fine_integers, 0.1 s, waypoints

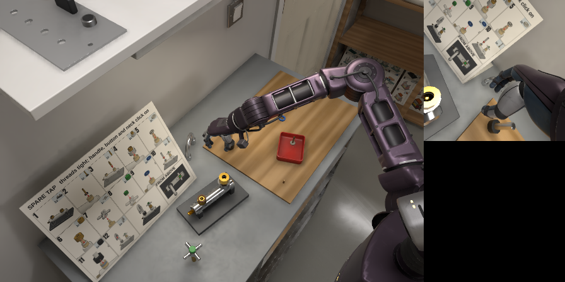R 571 -118 137, 0 1 -100, 96 30 0, 36, tips 12 15 104, 20 63 105, 5 64 105, -8 34 55, -18 33 49. Base. Camera 193 365 965, 39 -47 -79, -78 -63 -1
57076,-11828,13670,-18587,-25229,-77,3628,1221,1462,10444,1957,6347,10549,544,6352,10506,-848,3404,5514,-1807,3297,4885,0,0,0

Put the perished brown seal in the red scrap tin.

54808,-4264,13770,-18021,-25510,71,3652,1247,1448,10445,2049,6332,10553,546,6334,10501,-855,3383,5464,-1789,3300,4966,10,7,4
